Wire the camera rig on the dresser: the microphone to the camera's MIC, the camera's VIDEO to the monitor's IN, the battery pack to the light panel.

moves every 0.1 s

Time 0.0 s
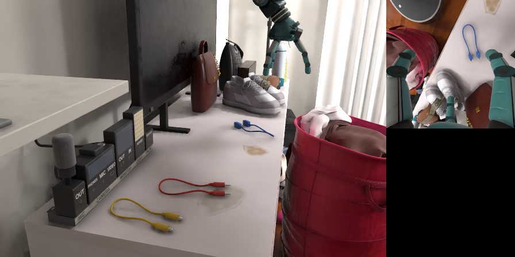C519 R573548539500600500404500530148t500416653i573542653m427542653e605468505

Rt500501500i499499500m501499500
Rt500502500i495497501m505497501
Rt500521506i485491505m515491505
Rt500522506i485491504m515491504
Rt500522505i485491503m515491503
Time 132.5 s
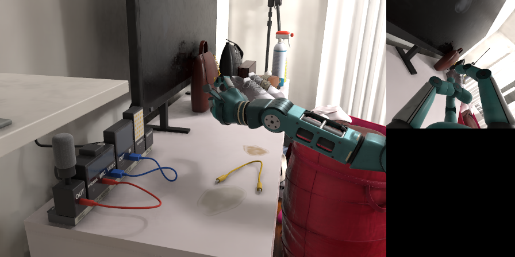C519 R516558490472494596592471526030t500530607i517510652m483510652e605567405

R490540501453496522500
R485536492452494521500
R480531482452491519500
R477527474452488516500
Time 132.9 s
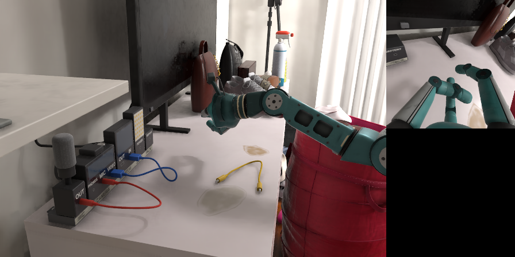C519 R509575485457547577590522537030t500530607i517510652m483510652e602566408

R479524466453482508500
R485520460455476501500
R496510456461471498500
R507501455466468496500
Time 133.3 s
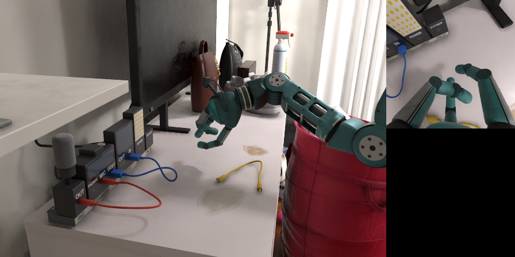C519 R504582466439577519575549544030t500530607i517510652m483510652e597565416

R518503460473468494500
R527509467480471491500
R530513473485475491500
R530512478488479491500
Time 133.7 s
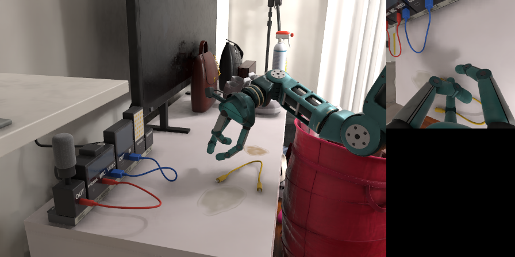C519 R515585451449582474561556556030t500530607i517510652m483510652e594562424

R528510483490481492500
R526507486491484493500
R516504492495490496500
R506502497
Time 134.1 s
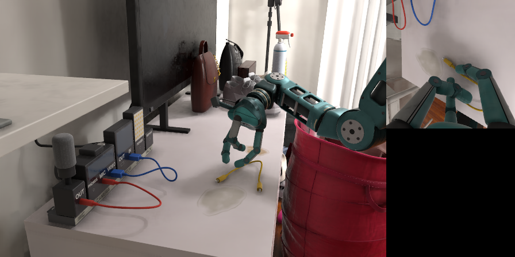C519 R524588446461582458554557561030t500530607i517510652m483510652e593561428

hold
hold
R499509499500498500500
R498517497500497500500
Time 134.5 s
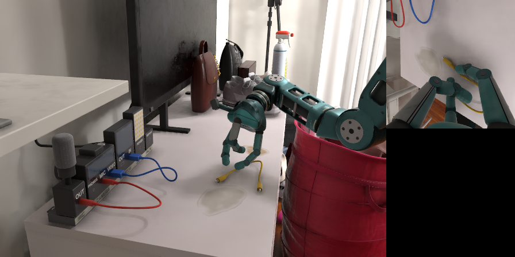C519 R524590446462582457553557562030t500530607i517510652m483510652e593561428

R497518496
R496514496
R498509498
R499506499
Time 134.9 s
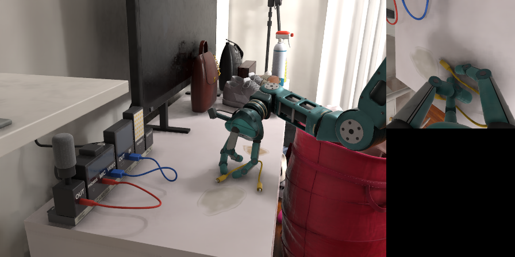C519 R522595445462582456552558563028t500530607i516509652m484509652e592561428

R500506500i501500501m499501501
Ri502501503m497502503
Rm495503504
Ri504502503
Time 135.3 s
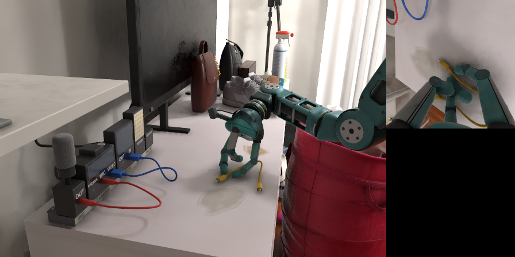C519 R522595445462582457552558563026t500530607i515509652m485509652e592561428

Ri494496501m506496501
Ri487492493m513492493
hold
Ri495496496m505496496
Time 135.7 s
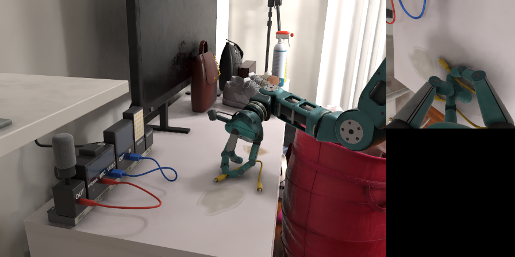C519 R522596445463582456553557563015t500530607i508504649m492504649e592561428

Ri498497498m502496498
Ri499496498m501496498
Ri500496499m501495499
Ri501495499m500495499
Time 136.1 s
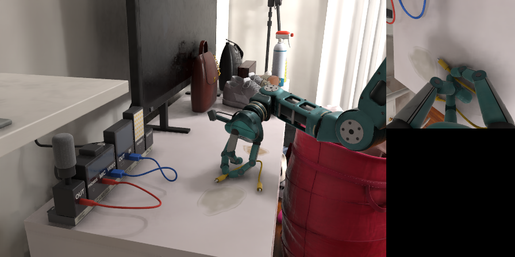C519 R522596445463582457553557563015t500530607i508505649m492505649e592561428

hold
hold
R500496499
R501490500
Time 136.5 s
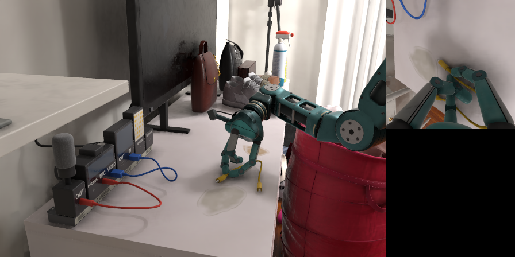C519 R522595444463582457553557563016t500530607i508505649m492505649e592561427

R502483502t500499498
R504479505
R504482504t500500499
R502488503
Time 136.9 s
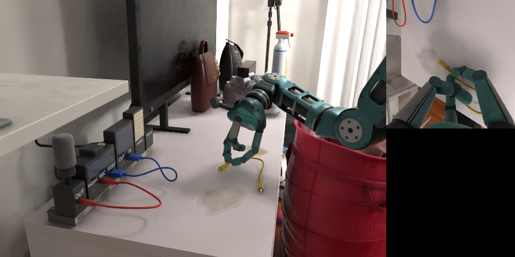C519 R524588446463582457553557563016t500529605i508505649m492505649e592560429

R500494501t500500502
Rt500500501
Rt500499498
hold
R499500501500501500500t500499497
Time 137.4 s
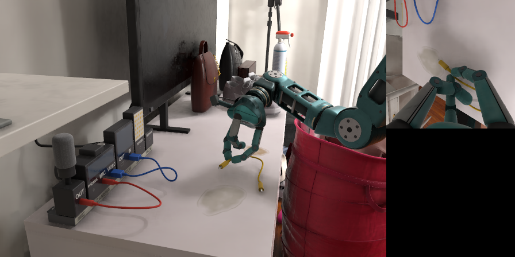C519 R524587446463582457553557563015t500528604i508505649m492505649e592560429

R490498506499507500500t500500499
R480497512499515500500
R473496517499522501500t500500501
R470497519500526501500t500500501
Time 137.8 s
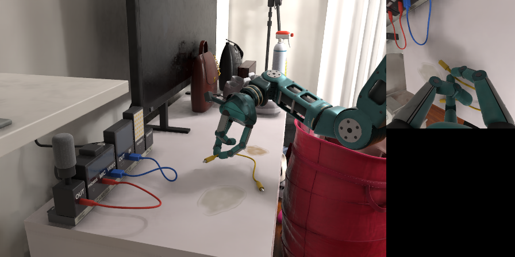C519 R515585452453581465566558548015t500529603i508505649m492505649e592560428

R468497521500530502500t500501502
R466498523500533502500t500501502
R466499524500535502500
R466499524500534502500t500499498
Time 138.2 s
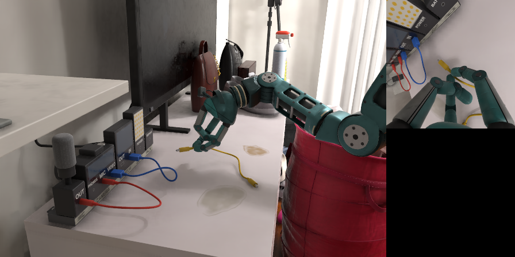C519 R500585462441580490579560513016t500529606i508505649m492505649e592562424

R471500522501530502500
R476501520501525502500
R480502517501521502500
R483501515501518502500
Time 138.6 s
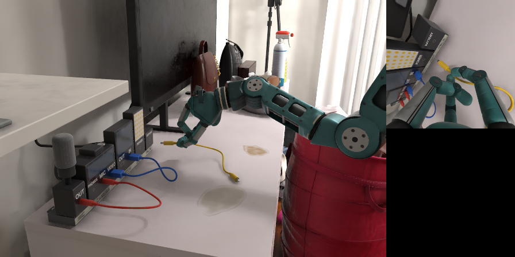C519 R490585471440579510578561486015t500528603i509505649m492505649e589562421

R488501511501512501500
R492500508501507501500t500501501
R494500506t500501502
R496501505501502500500t500501502
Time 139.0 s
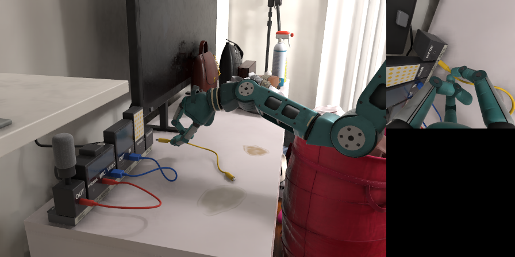C519 R487585475440578516576562479016t500529605i508505649m492505649e586561421

R496501505500502500500
R497501504500502500500t500499498
R498500502
hold
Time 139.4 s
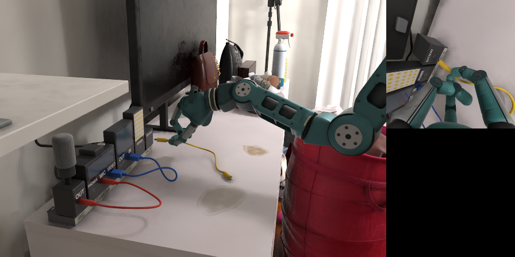C519 R486586476441578518575562478015t500528603i508505649m492505649e585560422

hold
hold
Rt500500501
Rt500501501
R497500501500501499500t500501502
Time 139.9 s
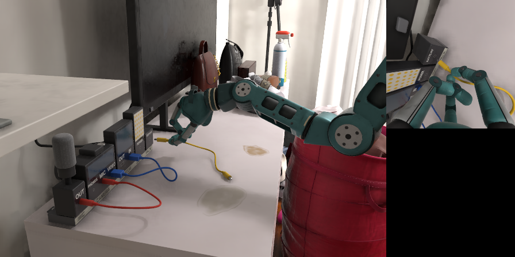C519 R486586476440578518575562478015t500529604i508505649m492505649e585560422

R494500502500502498500t500501502
R493500502500502499500
R496501501t500499498
R496500501
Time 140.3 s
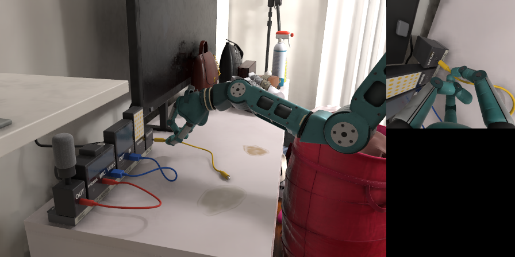C519 R484586477442579519576561476016t500529605i508505649m492505649e583559422

R495499501
R495499502
R495500502
hold
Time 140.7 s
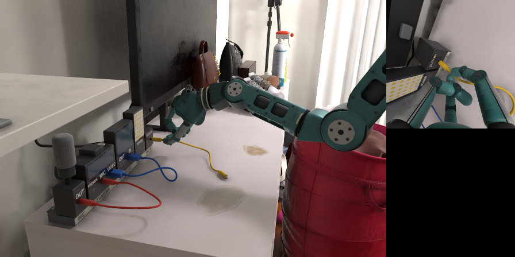C519 R482586477442579519576561476015t500528603i509505649m492505649e581559423

Rt500501501
Rt500501502
Rt500501502
hold
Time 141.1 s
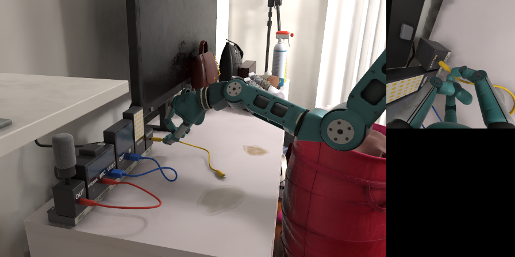C519 R481586477442579519575561476016t500529605i509505649m492505649e581558423

R498500500t500499498
R498501500
R497501500
R496501501
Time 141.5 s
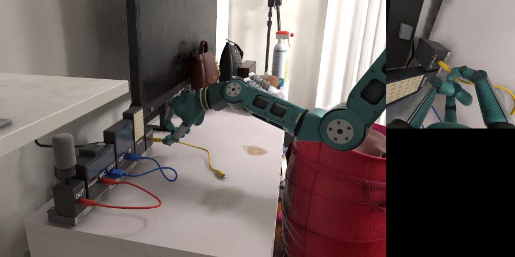C519 R481586477442579519576561476015t500528603i509505649m492505649e581558424

R493500501
R490499502t500500501
R490499502
R491500502t500501501i495497497m503498498
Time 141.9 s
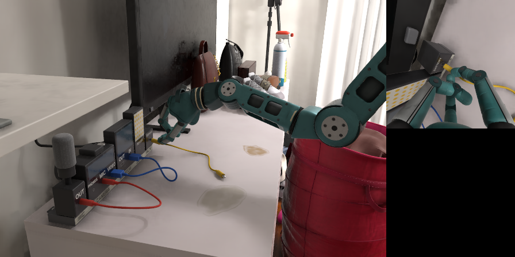C519 R478586478442579519575561476014t500528604i508505649m493504649e578557425

R494500501t500501502
Rm502499499
Rt500500498
Rt500499497
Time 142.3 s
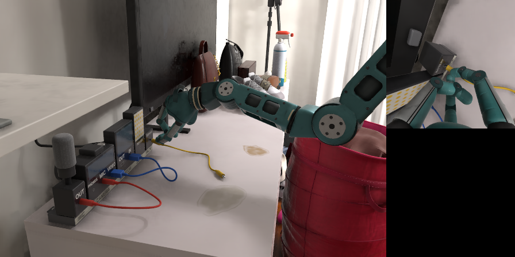C519 R476586478442579519575561476013t500529604i507504648m493504649e577556425

Rt500499498
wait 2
R504500499t500500501
R507500498
R509500498t500501502
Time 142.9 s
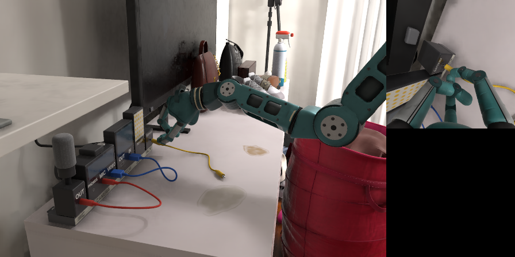C519 R478586478442579519575561476013t500528604i507504648m493504649e578557425

R509500498t500501502
R507500499
Rt500499498
hold
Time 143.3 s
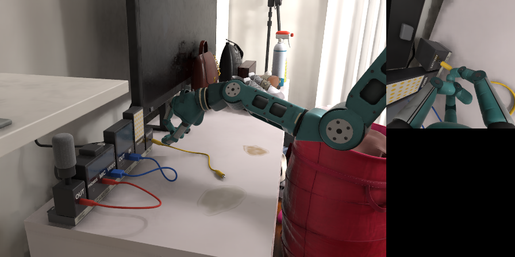C519 R481586477442579519575561476013t500529604i507504648m493504649e581558424

hold
Ri504502504m495503504
Ri510506504m490506504
Rt500501501
hold
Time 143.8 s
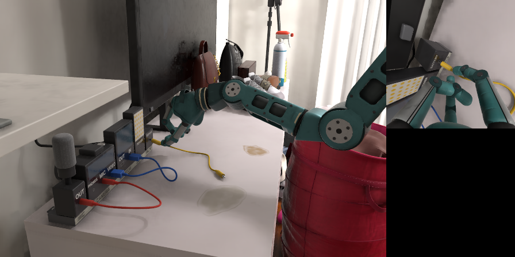C519 R481586478442579519575561476024t500528603i514508652m486508652e581558424

Rt500501502
hold
Rt500500502
hold
Rt500500501
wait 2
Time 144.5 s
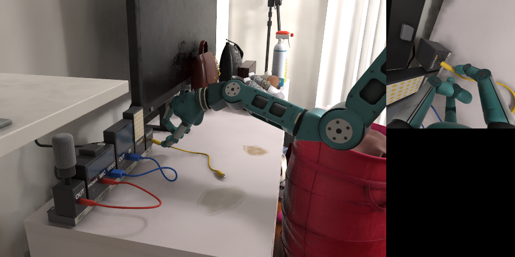C519 R481586478442579519575561476029t500529606i517510652m483510653e581558424

R498503500501498506500
R497506501503497511500
R498508502504497513500
R498507502504497513500
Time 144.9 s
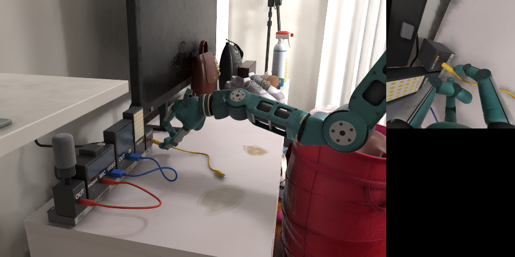C519 R479588478432571519568571481029t500530606i517510652m483510653e583559423

R498506502502499510500
R499505502
hold
hold
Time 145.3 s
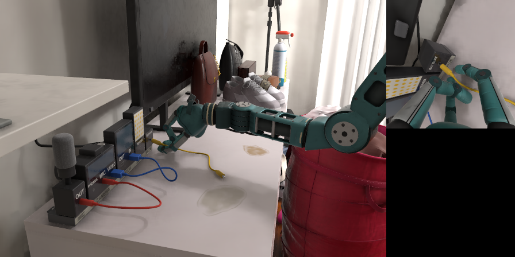C519 R479590479426564520562577482029t500529606i517510652m483510653e584560423

hold
Ri499499500m501499500
R499500500i488493494m513492493
Ri487492493
Ri487493492m513492492
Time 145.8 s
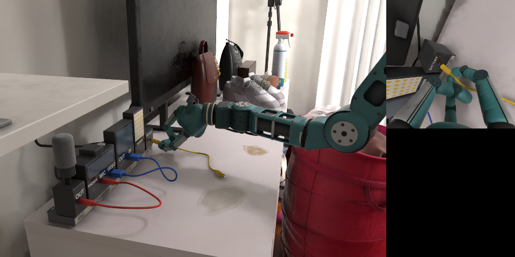C519 R478590479426564520562577483018t500530606i510506649m491505649e584559423

Ri488493492m512493492
Ri488493492m512493492
hold
hold
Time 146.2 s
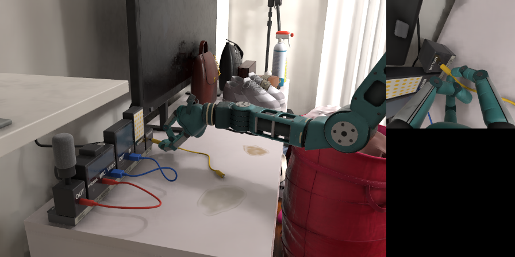C519 R478590479426564520562577483017t500529607i509505648m491505648e584560423

hold
Rt500499497
hold
hold
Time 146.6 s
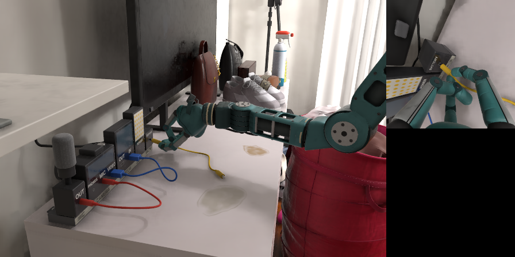C519 R478590479426564520562577483016t500529604i509505648m491505648e584560423

hold
R500498499499500496500
R500496499498500491500
R499494499497501488500
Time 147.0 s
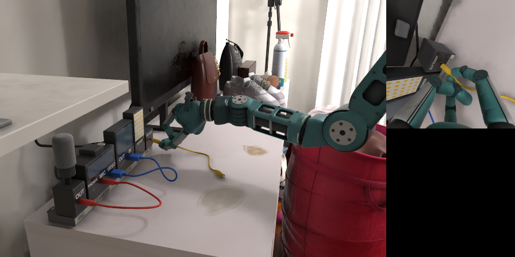C519 R479589478432571519568571481016t500528603i509505648m491505648e583559424

R499494499497502487500
R499495500497502487500
R499496500497502489500
R499498501498501493500
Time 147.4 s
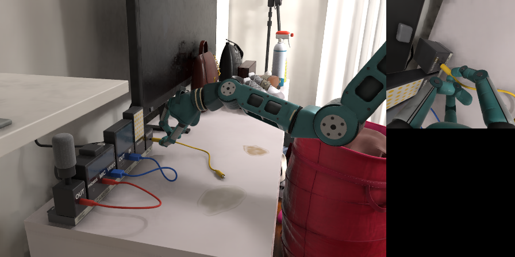C519 R479587478445582517578558477016t500528604i509505648m491505648e578557425

R499499501
R498500500
hold
hold
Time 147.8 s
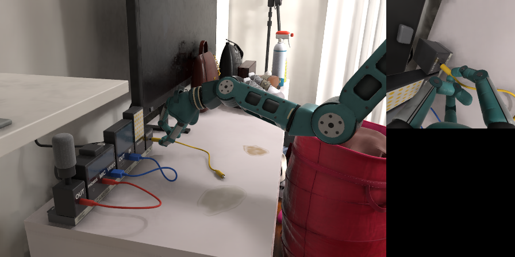C519 R478587478446582517579557477016t500528603i509505648m491505648e577556426

hold
R496500501
R494500502
R491499502
R489499502
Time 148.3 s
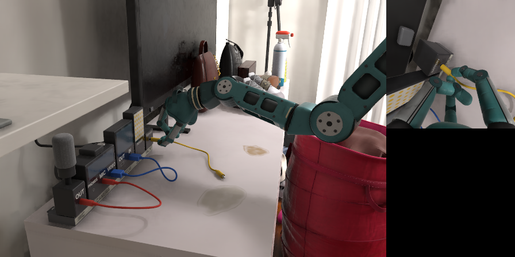C519 R477587479446583517579556476016t500528604i509505648m491505648e576555427

R488499503
R488499503
R491499503
Rt500500499
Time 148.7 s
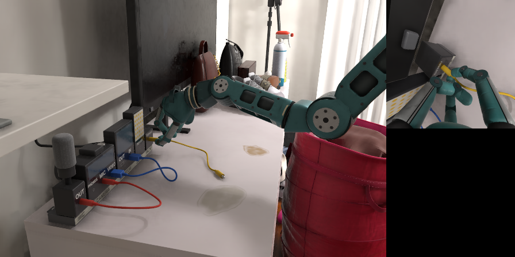C519 R476587479447583516579556476016t500528603i509505647m491505648e574554428

hold
R491499502t500500501
hold
Rt500501502
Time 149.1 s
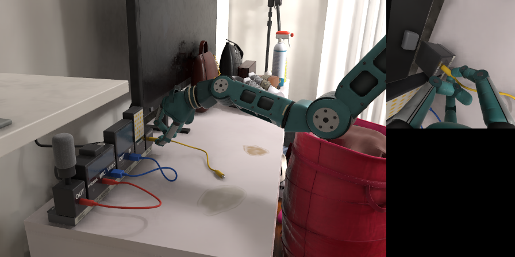C519 R476587479447583516579556477016t500529604i509505647m491505648e574554428

Rt500501502
R495499501
R499499500
R502500499
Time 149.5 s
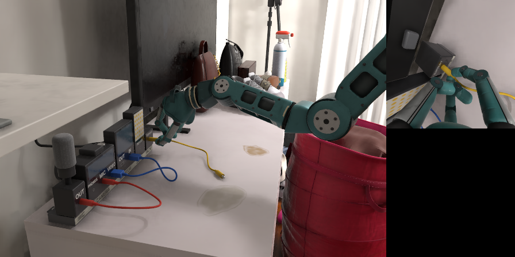C519 R476587479446582517579557477017t500530606i509505648m491505648e575554427

R505499498
R505500498
Rt500499499
hold
